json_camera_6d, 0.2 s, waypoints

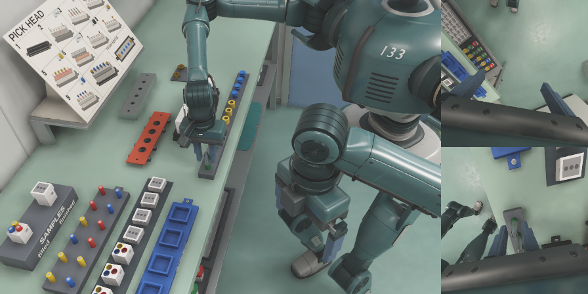R -38 26 1066, 6 71 71, -97 -13 21, 28. L 138 130 649, 6 71 70, 51 59 -63, 110. Base. Camera 822, -6 -71 -70
{"right": {"position": [-0.038, 0.026, 1.066], "rotation": [-0.245, 0.696, -0.675, -0.968, -0.133, 0.214], "gripper": 0.028}, "left": {"position": [0.138, 0.130, 0.649], "rotation": [0.858, -0.394, 0.328, 0.510, 0.587, -0.629], "gripper": 0.110}, "base": [0.000, 0.000, 0.000]}

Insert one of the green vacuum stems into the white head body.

{"right": {"position": [-0.037, 0.027, 1.066], "rotation": [-0.252, 0.695, -0.673, -0.966, -0.142, 0.215], "gripper": 0.028}, "left": {"position": [0.138, 0.130, 0.649], "rotation": [0.859, -0.394, 0.328, 0.510, 0.587, -0.629], "gripper": 0.110}, "base": [0.000, 0.000, 0.001]}
